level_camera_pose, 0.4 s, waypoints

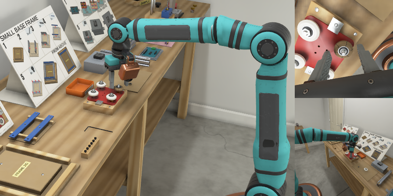R -50 869 1733, 0 100 0, 88 0 47, 52. Camera 944, 3 47 88, 100 -7 0
R488717683500600500588500547052

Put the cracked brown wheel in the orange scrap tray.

R487720683500600500588500547052
